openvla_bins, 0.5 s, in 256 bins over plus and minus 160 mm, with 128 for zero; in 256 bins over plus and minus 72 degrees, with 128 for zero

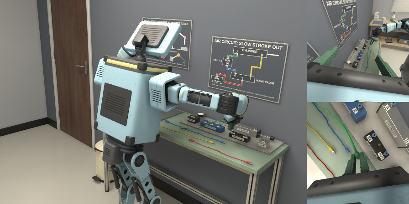R 480 159 1826, -1 75 66, 91 -27 32, 12. L 57 -341 2081, 86 44 -26, -47 50 -73, 110. Base. Camera 812, 2 -95 -31

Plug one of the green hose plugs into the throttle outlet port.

208 127 141 172 141 155 0 128 128 128 128 128 128 255 128 128 128
